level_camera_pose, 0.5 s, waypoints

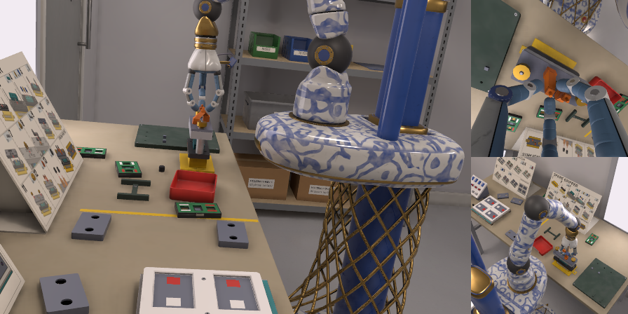R -56 277 1371, 5 100 -6, 11 -6 -99, 23, tips 0 -19 146, 17 10 147, -17 10 147. Base. Camera 426, 3 29 96, 99 -12 0
R486569593505600494511494401023t500500500i500500500m500500500 B500500500

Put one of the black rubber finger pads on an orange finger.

R478561583502600498464499407024
